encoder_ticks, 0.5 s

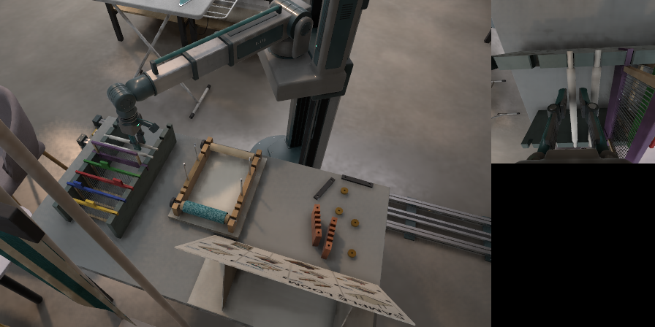R joints -25 90 126 126 0 -90 56, 696 299 115, 0 0 -100, 52 85 0, 21. Torso joints 704. Base. Camera 491 1188 1109, -13 -58 -81, -97 22 -1
1765,3070,126,126,2047,1028,2687,21,704,0,0,2048

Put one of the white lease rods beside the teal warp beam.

1765,3070,126,126,2047,1029,2687,0,704,0,0,2048
